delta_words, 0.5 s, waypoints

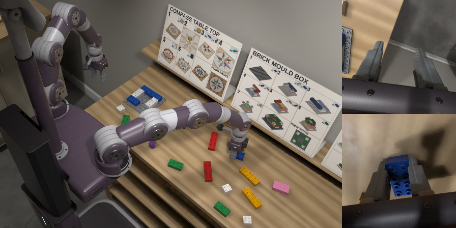R 316 1433 1038, -1 100 0, 35 0 94, 31. L -326 1317 1408, 0 100 -1, -85 0 53, 48. Base. Camera 1448, 2 75 66, 100 -2 0

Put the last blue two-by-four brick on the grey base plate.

R left 4 up 24 away 3 close 31 L right 0
